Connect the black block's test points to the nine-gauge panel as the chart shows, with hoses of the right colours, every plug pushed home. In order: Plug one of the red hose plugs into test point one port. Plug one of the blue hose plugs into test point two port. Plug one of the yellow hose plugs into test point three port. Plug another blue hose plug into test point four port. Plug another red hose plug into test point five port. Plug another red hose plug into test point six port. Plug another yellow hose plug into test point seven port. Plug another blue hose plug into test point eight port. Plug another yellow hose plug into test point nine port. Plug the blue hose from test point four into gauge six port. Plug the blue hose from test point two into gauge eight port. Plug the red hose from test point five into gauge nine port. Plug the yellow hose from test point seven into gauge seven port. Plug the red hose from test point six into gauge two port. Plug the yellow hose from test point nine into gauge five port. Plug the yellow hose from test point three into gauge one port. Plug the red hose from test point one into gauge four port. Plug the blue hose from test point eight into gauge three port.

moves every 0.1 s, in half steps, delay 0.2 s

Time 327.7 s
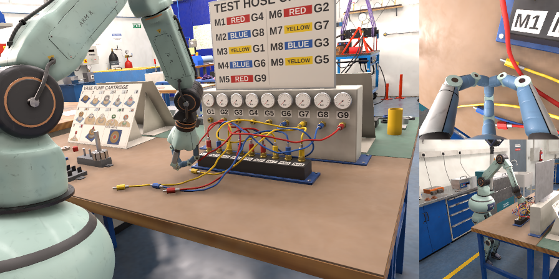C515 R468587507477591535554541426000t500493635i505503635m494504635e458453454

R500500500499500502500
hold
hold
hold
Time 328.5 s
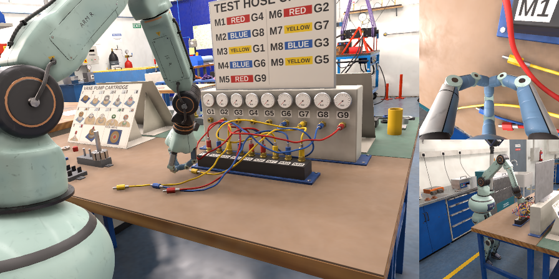C515 R470588507477591534552541425000t500493635i505503635m494504635e460455454

R548504507t500490500m491506499
R545506508i509505501
R534512507i506503501m497502501
R520520505
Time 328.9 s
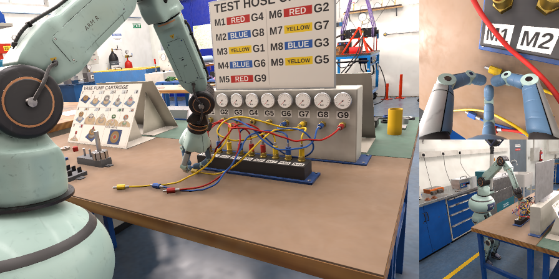C515 R480589509477591534551541425016t500483633i513508632m486508632e465458454

R508524502
R500524500
R495514496500498500500i499500500
R491512491500494500500
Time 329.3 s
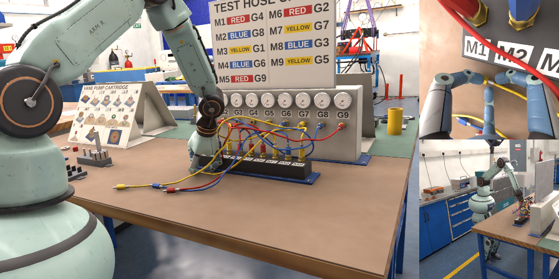C515 R484593510477591534551541425022t500482632i518510633m484509633e467462455

R485510484498490499500i498499500
R479508479498486499500
R477508478498486499500t500501503
R480508482500488500500t500498502i499499499m501499499
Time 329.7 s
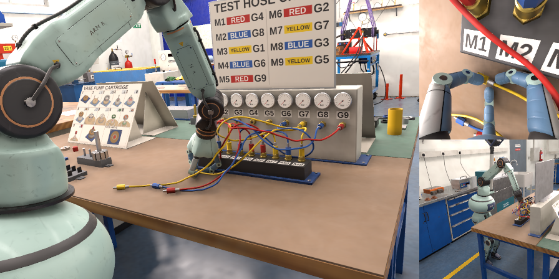C515 R482593508475591533555541428021t500481631i517510633m484509633e467461455

R488508492t500501501i495497497m504497498
R499508502t500501500i494497497m505497497
R504504506t500502499
Rt500503499i496498498
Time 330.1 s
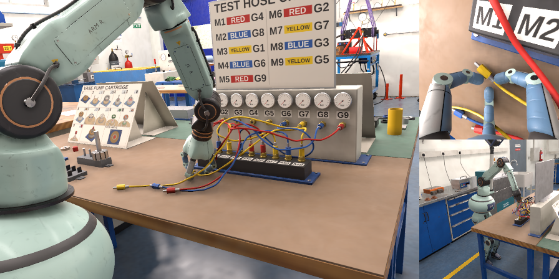C515 R479594505473591532560541432019t500481632i516508632m486508631e467461454

hold
Ri497498499m501500500
R500504500498502499500t500501500i499499500m499501501
R501504503498510499500
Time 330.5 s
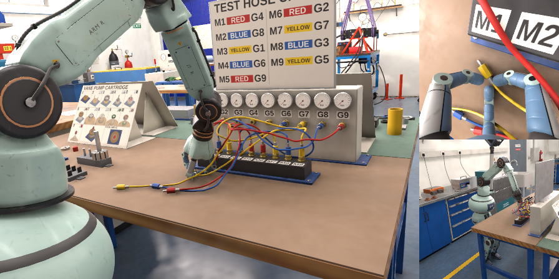C515 R480594506473591531560541432015t500482631i513508631m489506630e467461455

R502504505500522500500t500501501m498501502
R501504507499528502500i500499501
R500504509499532502500t500500501
R500504509500530500500
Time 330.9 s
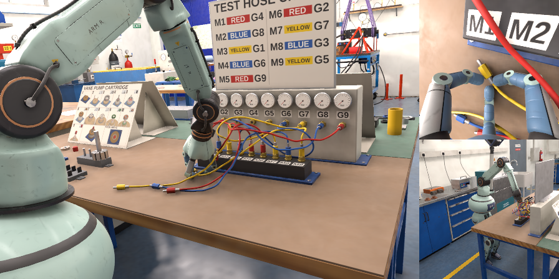C515 R480594506477591534551541424016t500481632i514508631m488507631e466460455

R501504507498526499500
R500504504498516499500
hold
hold
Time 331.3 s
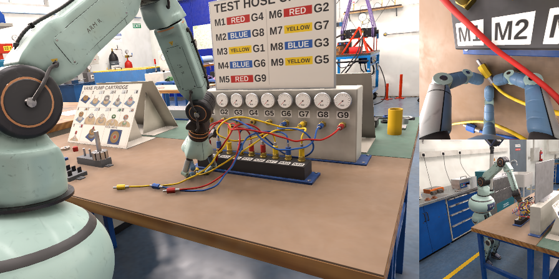C515 R480594508484591538536541416017t500481632i514508632m488507632e464459455

R503492499
R505478498
R505466494t500501500
R503464488
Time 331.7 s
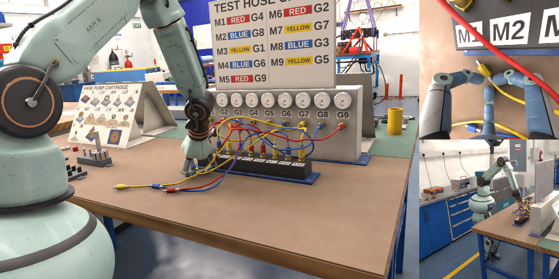C515 R481592508484591537536541416017t500481632i514508632m488507632e464458454

R502476490i502502500m496502501
R500492496i503502501
hold
Ri503501500
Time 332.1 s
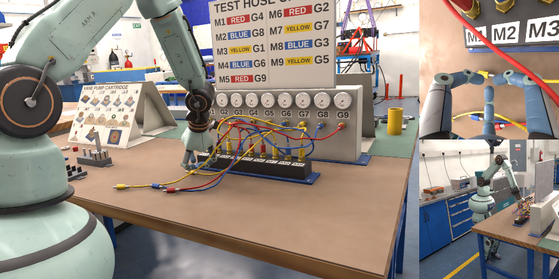C515 R482587506484591538536541416019t500482632i515509632m485509632e463454451

R500500500500498500500i502501500
R497502503500490500500
R495506506500480500500
R493508506500472500500
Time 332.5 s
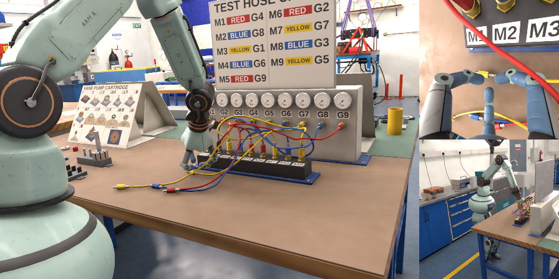C515 R481587506483591537538541417021t500482632i517510633m484509633e463454451

R495508506500466500500
R495510506500464500500i499500500
R495512506500466500500
R497512505500474500500i499499500
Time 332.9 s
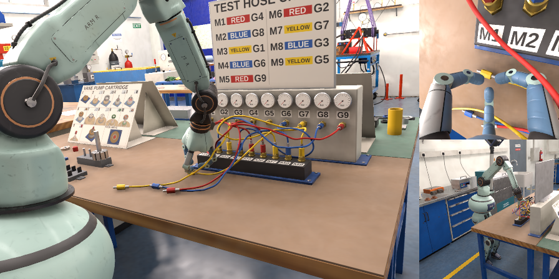C515 R480589507475591532557541429022t500482632i517510633m484509633e464458453

R498516504500480500500
R497522501
R499526502
R500518500
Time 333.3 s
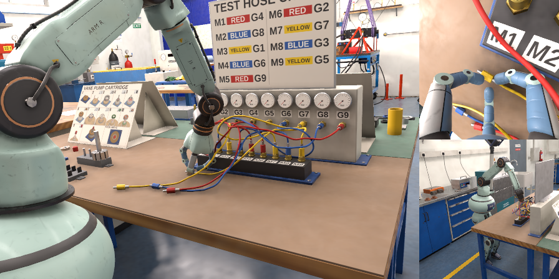C515 R479593508470591527567541438021t500482632i516509633m484509633e466462456

R501512498500500500500t500500502
hold
hold
R500510500t500502503i495498500m505497500
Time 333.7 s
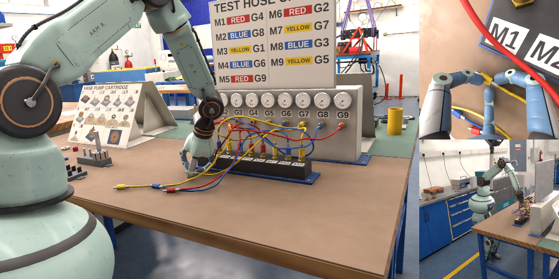C515 R479594508470591528567541439021t500481630i516509633m484509633e467463456

hold
Rt500502502i495497500
Rt500502502i500500499m505497499
Rm505497500
Rt500497502
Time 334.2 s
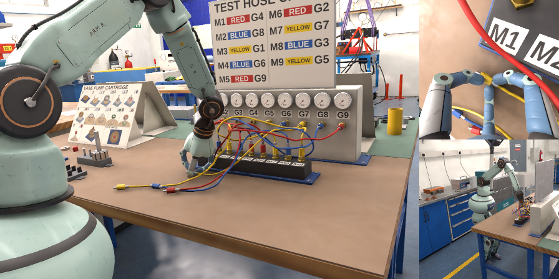C515 R479593508470591528567541439015t500482631i514508634m488507633e467463456

Rt500499501i496498498m502499498
Rt500502500i492496496m506497495
R500502500t500506499i489494494m509496493
R500490500m509495493
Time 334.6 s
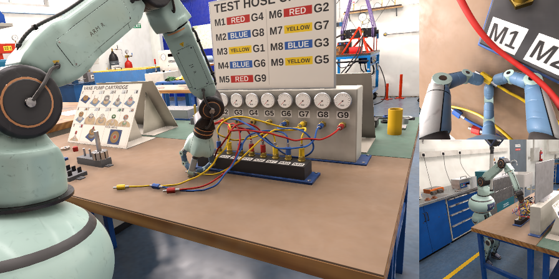C515 R479594508470591528567541439014t500481630i514507632m490505633e467463456

R500478500i490495494
R502466501t500503500i490496495m509496494
R502460501t500503500i490497495m510497494
R500458500
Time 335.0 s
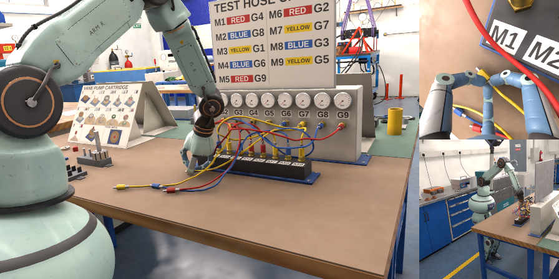C515 R479591508470591528567541438007t500486629i511504631m491503632e465460455

R500466500t500503499i490496494m511496493
R500484500t500503499i489496493
Rt500503499m512496492
Rt500502500
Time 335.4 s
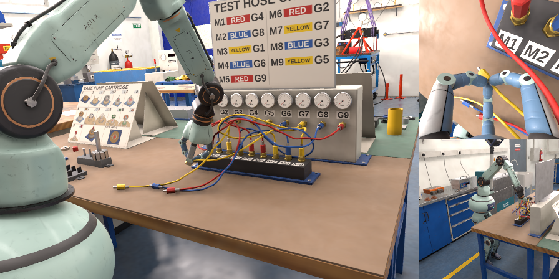C515 R479583508470591528567541438005t500488629i510503632m491502633e463455452

R500500500
R486496496
R466490489502502501500t500501500i488497493m513497492
R453478483501508503500
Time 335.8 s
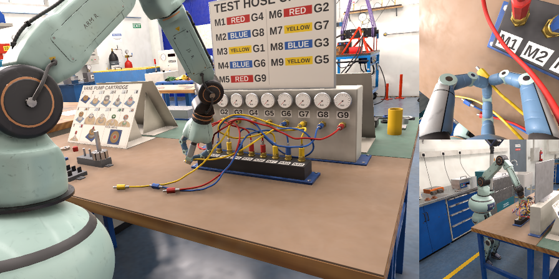C515 R479583508470591528567541438004t500490629i510502632m491501633e463455452

R451462482501514503500
R463440485503518503500t500502500
R484416488506524507500
R502400490507530508500
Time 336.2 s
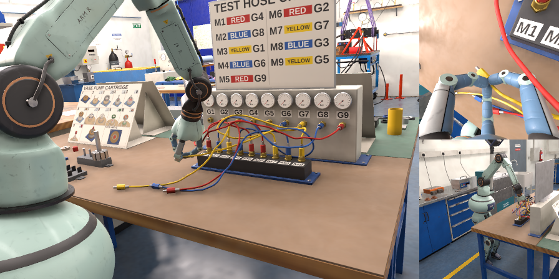C515 R469576505471591531562542434003t500490629i510502633m491501633e455445447

R517396492506532507500i487497492
R528400493505534509500t500502499
R539408492507536510500m514496491
R550420492507536508500
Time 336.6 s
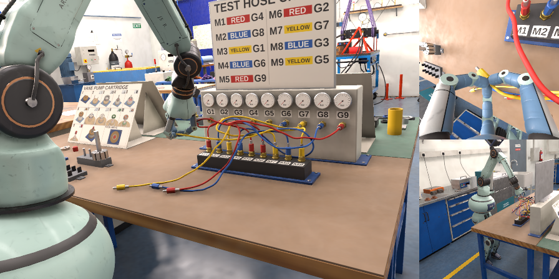C515 R470555503475587542543549424003t500491629i510502633m491501633e447433433

R559432492507536508500
R568442492507536508500
R575454495507534508500
R581468502507534508500
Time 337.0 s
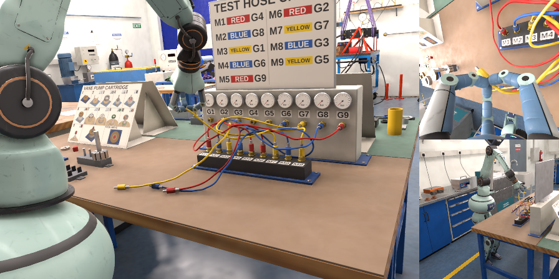C515 R482538501483583552518555418003t500491629i510502633m491501634e444428424

R585486511506536507500
R586506518506536507500
R588526523508536506500
R587540527508538506500
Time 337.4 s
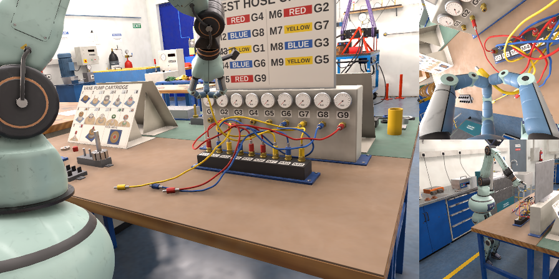C515 R500532503493580560493559420003t500491629i510502633m491501634e449431425

R582550532508538506500
R578556532506536505500
R580562532506534505500
R570562535506530505500
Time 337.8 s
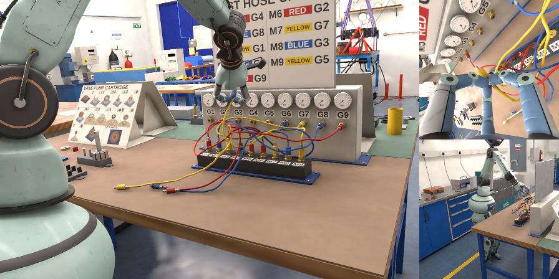C515 R519541509505576564468562429003t500491629i510502633m491501634e461440432

R557560535505526504500
R539554534504520502500
R524548533504516502500
R515544534504512502500
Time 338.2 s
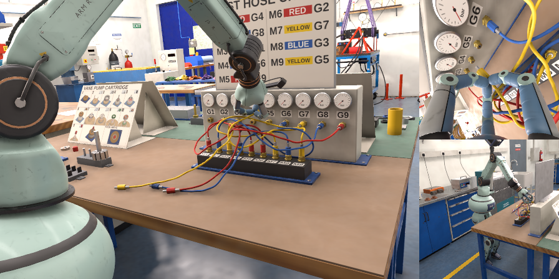C515 R533554516515575565451563439003t500491630i510502633m491501634e471451440

R512544532503506499500
R507534523t500503499
R501516512
hold
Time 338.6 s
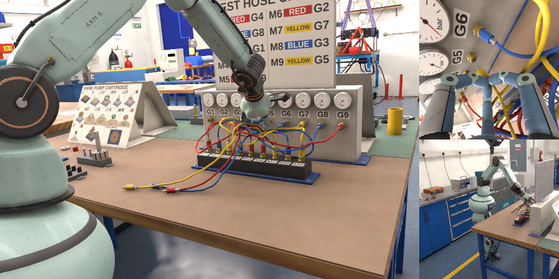C515 R537564523519574565447563444003t500491630i510502633m491501634e474458445

hold
hold
hold
R508498506503500499500
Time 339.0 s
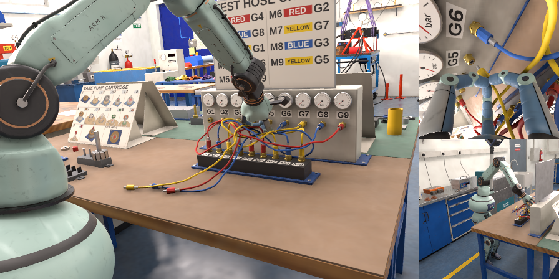C515 R537564524519573565447564444003t500491630i510502634m491501634e474459445

R513496510505500498500
R511498510503498497500
R507500508503498497500
R505502509
